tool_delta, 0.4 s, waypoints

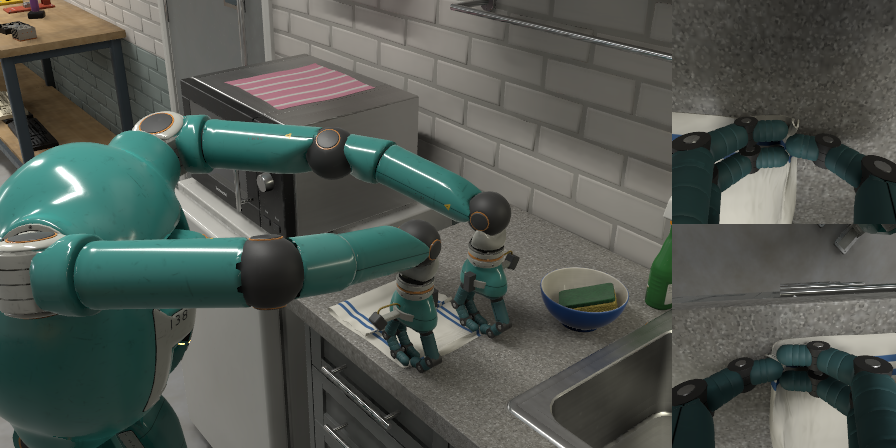R 108 806 1039, -1 100 2, -58 -3 81, 0, tips 0 -10 128, 12 3 129, -12 4 129. L 238 806 1129, 1 100 1, 59 0 -81, 0, tips 0 10 129, 12 -5 130, -12 -3 129. Camera 805, -1 46 89, 100 2 0

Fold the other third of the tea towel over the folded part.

R500501493500501500501t500507497i500497499m500496498 L500498491500500500500t500493497i500505498m500503499
